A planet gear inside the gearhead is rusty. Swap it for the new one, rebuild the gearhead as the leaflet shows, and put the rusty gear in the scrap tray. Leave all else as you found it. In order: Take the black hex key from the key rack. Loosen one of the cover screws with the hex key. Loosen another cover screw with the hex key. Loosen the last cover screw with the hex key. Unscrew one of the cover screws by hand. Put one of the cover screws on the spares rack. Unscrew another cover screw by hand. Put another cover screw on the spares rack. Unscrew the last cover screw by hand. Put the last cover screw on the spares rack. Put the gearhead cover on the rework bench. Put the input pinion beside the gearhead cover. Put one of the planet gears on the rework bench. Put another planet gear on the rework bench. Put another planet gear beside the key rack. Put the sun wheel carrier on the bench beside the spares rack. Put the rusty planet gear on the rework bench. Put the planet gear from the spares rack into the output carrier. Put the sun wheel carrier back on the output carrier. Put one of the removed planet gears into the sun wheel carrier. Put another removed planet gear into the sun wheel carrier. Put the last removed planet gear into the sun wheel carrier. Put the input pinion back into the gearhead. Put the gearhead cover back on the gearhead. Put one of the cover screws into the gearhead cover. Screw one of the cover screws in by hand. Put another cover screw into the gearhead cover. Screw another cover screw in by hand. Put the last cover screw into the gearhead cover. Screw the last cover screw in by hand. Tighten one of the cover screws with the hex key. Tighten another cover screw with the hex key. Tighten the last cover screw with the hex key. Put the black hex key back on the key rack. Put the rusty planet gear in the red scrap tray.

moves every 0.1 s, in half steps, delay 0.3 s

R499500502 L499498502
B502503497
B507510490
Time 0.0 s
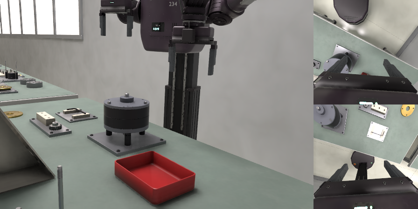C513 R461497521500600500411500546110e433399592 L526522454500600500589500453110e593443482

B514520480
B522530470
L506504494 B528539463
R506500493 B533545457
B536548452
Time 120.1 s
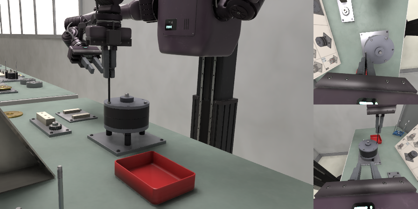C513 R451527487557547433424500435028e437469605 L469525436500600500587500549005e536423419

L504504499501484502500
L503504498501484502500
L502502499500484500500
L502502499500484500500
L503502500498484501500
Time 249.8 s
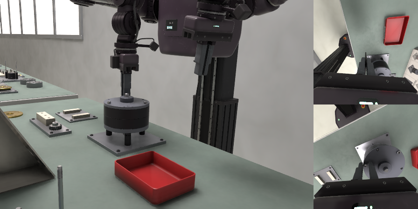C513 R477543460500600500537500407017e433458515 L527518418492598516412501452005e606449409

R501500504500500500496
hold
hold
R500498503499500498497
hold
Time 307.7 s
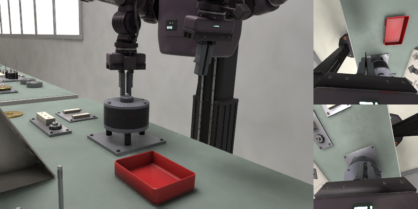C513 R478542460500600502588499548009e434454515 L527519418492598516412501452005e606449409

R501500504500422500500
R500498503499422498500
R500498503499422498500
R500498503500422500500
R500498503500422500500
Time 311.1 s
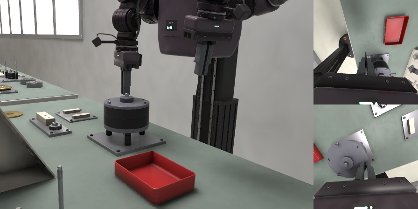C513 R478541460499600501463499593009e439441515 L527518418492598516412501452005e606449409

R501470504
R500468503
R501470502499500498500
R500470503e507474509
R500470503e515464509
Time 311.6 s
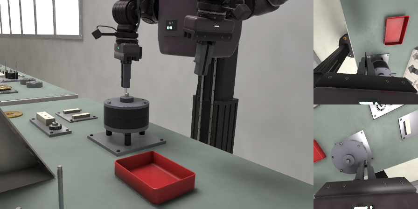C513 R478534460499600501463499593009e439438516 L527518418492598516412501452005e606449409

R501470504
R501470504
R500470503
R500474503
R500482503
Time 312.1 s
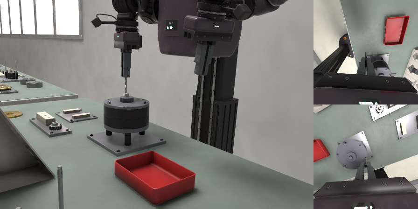C513 R478526460500600500463500593009e441431519 L527519418492598516412501452005e606449409

R501490504
hold
hold
R500500503
hold
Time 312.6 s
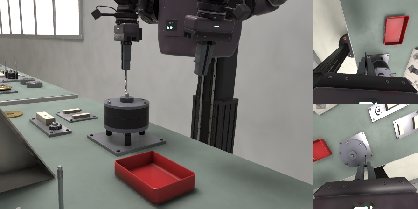C513 R478522460500600500463500593009e441428521 L527518418492598516412501452005e606449409

R491500505499506498500
R479498509499514498500
R466498515498524501500
R458500518498530501500
R455500518500532500500
R455498518500532500500
R454498516500532500500e492492525
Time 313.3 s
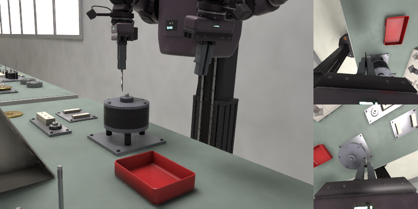C513 R473522461500600500473500596009e439429524 L527518418492598516412501452005e606449409

R455500518500532500500e499484524
R457498517500532500500
R455498518500532500500
R454498516500532500500
R453500517500532500500
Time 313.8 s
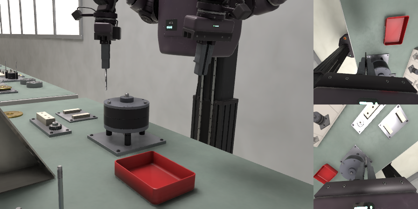C513 R460522465500600500503500600009e435429532 L527518418492598516412501452005e606449409

R453506517500532500500
R454510519500532500500
R454514519498532501500
R451518519498532501500
R452520520500532500500
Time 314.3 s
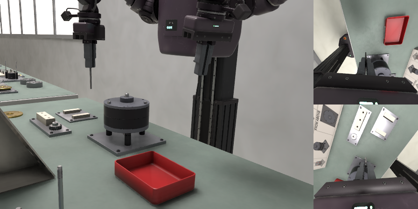C513 R447522469500600500534500594009e431431539 L527518418492598516412501452005e606449409

R451520522500532500500e493512513
R449518520500532500500
R451516519500532500500
R452516520500532500500
R452516520498532501500
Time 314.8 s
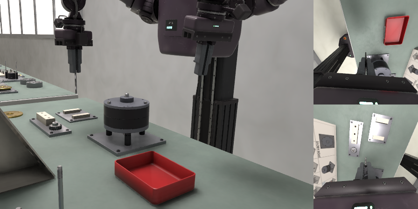C513 R434528473500600500561500579009e428435545 L527519418492598516412501452005e606449409

R452518520498530501500
R451518519500532500500
R453518517500532500500
R452520520501532502500
R452518520501532502500
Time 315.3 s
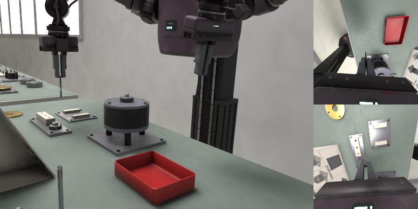C513 R420533478500600499582500557009e425439549 L527518418492598516412501452005e606449409

R452518520500532500500
R457520517498528501500
R464522516498522501500
R480524511500512500500
R495526504500504500500
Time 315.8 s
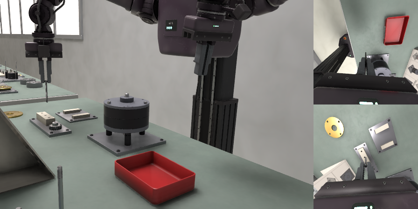C513 R407538482500600500596500530009e423444551 L527518418492598516412501452005e606449409

R503524500
R504516502
R502508503
hold
hold
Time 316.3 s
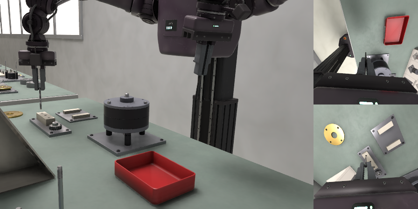C513 R401545484500600500598500519009e422448551 L527518418492598516412501452005e606449409

hold
hold
hold
R501498502
R503498500
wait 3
R501500504
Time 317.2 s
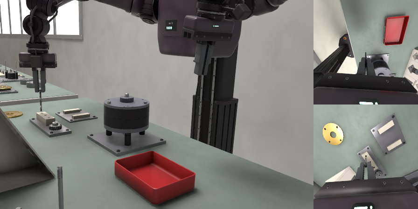C513 R402546484500600500598500519009e422449551 L527518418492598516412501452005e606449409

R502500506
R502500506
R502502506
R501504504
R501504504
R500504503
hold
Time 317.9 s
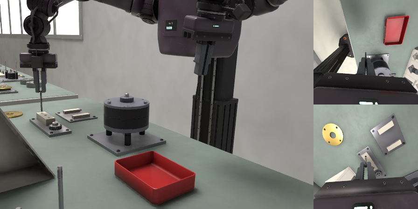C513 R402547484500600500598500519009e422449551 L527518418492598516412501452005e606449409

R501502502
R501504502
R501504502
R501504502
hold
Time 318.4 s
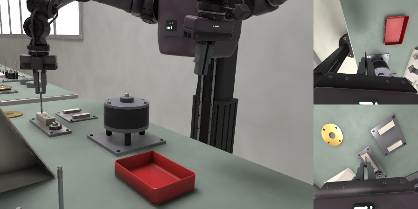C513 R402548485500600500598500519009e422450551 L527518418492598516412501452005e606449409

R501502504
R501504504
R501506502
R501508502
R501508502
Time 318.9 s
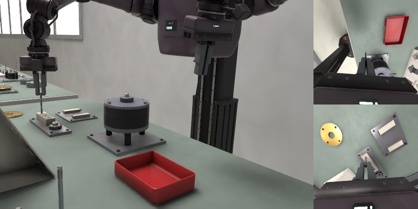C513 R402549485500600500598500519009e422450551 L527518418492598516412501452005e606449409

R501508502
R501506502
R502506503
R502506503
R500506503
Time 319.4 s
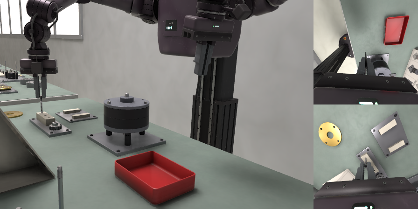C513 R402551485500600500598500519009e422451550 L527518418492598516412501452005e606449409

R500504503
R501504502
R501504502
R501504502
R501506502
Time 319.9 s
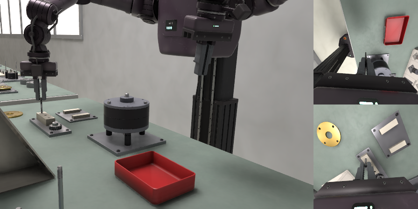C513 R402553485500600500598500519009e421452550 L527518418492598516412501452005e606449409

R501498502
hold
hold
hold
R501498504
